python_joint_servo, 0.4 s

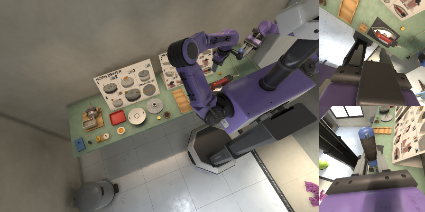R joints 114 84 51 109 124 87 -123, 389 -250 263, -21 83 -51, 97 24 -1, 30. L joints 144 15 62 118 -22 -76 119, 333 -1 342, 0 1 -100, 33 -94 -1, 51. Torso joints 840. Base. Camera -103 511 1108, 42 -11 -90, -42 -90 -9
right.servo_j([1.981, 1.461, 0.894, 1.903, 2.162, 1.519, -2.148])
right.gripper.move(0.030)
left.servo_j([2.515, 0.264, 1.088, 2.060, -0.389, -1.322, 2.072])
left.gripper.move(0.051)
torso.move(0.840)
base.move(0.000, 0.000, 0.000)

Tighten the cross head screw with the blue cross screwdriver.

right.servo_j([1.807, 1.329, 0.879, 1.947, 2.548, 1.517, -2.441])
right.gripper.move(0.000)
left.servo_j([2.511, -0.012, 1.190, 1.712, -0.202, -1.449, 2.148])
